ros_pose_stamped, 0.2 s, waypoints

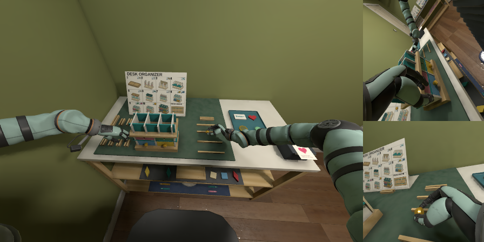R 567 -138 870, 6 85 -52, 99 -12 -8, 7, tips 13 26 104, 13 53 105, 5 37 54. L 417 290 978, 17 0 -99, -30 95 -5, 20, tips 12 -23 105, 18 -56 105, 4 -56 105. Base. Camera 110 4 1435, 69 3 -72, 4 -100 0
right_pose: {position: {x: 0.5671, y: -0.1380, z: 0.8696}, orientation: {x: -0.666, y: -0.564, z: -0.340, w: 0.350}}
right_gripper: {position: 0.0069}
right_thumb: {thumb_x: 0.0129, thumb_y: 0.0258, thumb_z: 0.1041}
right_index: {index_x: 0.0131, index_y: 0.0533, index_z: 0.1052}
right_middle: {middle_x: 0.0055, middle_y: 0.0372, middle_z: 0.0536}
left_pose: {position: {x: 0.4168, y: 0.2901, z: 0.9776}, orientation: {x: -0.154, y: 0.984, z: -0.013, w: 0.085}}
left_gripper: {position: 0.0200}
left_thumb: {thumb_x: 0.0121, thumb_y: -0.0231, thumb_z: 0.1045}
left_index: {index_x: 0.0181, index_y: -0.0555, index_z: 0.1052}
left_middle: {middle_x: 0.0036, middle_y: -0.0559, middle_z: 0.1050}
base: {forward: 0.0000, left: 0.0000, turn_left: 0.000}

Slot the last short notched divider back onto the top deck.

right_pose: {position: {x: 0.5661, y: -0.1352, z: 0.8769}, orientation: {x: -0.666, y: -0.528, z: -0.354, w: 0.391}}
right_gripper: {position: 0.0000}
right_thumb: {thumb_x: 0.0139, thumb_y: 0.0341, thumb_z: 0.1020}
right_index: {index_x: 0.0140, index_y: 0.0455, index_z: 0.1026}
right_middle: {middle_x: 0.0054, middle_y: 0.0372, middle_z: 0.0543}
left_gripper: {position: 0.0199}
left_thumb: {thumb_x: 0.0117, thumb_y: -0.0237, thumb_z: 0.1046}
left_index: {index_x: 0.0185, index_y: -0.0550, index_z: 0.1052}
left_middle: {middle_x: 0.0037, middle_y: -0.0560, middle_z: 0.1050}
base: {forward: -0.0002, left: 0.0002, turn_left: 0.000}
